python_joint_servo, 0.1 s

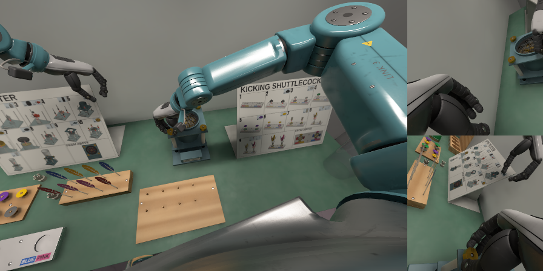R joints 111 27 -111 111 65 -44 52, 483 -10 158, 0 0 -100, 70 72 0, 17, tips 15 30 124, 22 62 125, 3 61 126. L joints 83 29 -45 68 77 -84 -25, 634 189 252, 0 0 -100, -59 80 0, 19, tips 15 -30 125, 21 -64 126, 4 -64 125. Torso joints 269. Base. Head -19 53. Camera 154 -24 536, 57 -20 -80, -33 -95 0
right.servo_j([1.945, 0.472, -1.939, 1.942, 1.134, -0.773, 0.909])
right.gripper.move(0.017)
right.move_thumb(0.015, 0.030, 0.124)
right.move_index(0.022, 0.062, 0.125)
right.move_middle(0.003, 0.061, 0.126)
left.servo_j([1.453, 0.512, -0.782, 1.190, 1.338, -1.463, -0.428])
left.gripper.move(0.019)
left.move_thumb(0.015, -0.030, 0.125)
left.move_index(0.021, -0.064, 0.126)
left.move_middle(0.004, -0.064, 0.125)
torso.move(0.269)
base.move(0.000, 0.000, 0.000)
head.move(-0.331, 0.921)

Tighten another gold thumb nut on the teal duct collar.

right.servo_j([1.923, 0.426, -1.911, 1.990, 0.980, -0.977, 1.274])
right.gripper.move(0.002)
right.move_thumb(0.018, 0.043, 0.120)
right.move_index(0.021, 0.053, 0.122)
right.move_middle(0.004, 0.054, 0.123)
left.servo_j([1.449, 0.513, -0.782, 1.193, 1.338, -1.460, -0.428])
left.move_index(0.021, -0.065, 0.126)
torso.move(0.271)
base.move(0.000, 0.000, -0.001)
head.move(-0.329, 0.921)
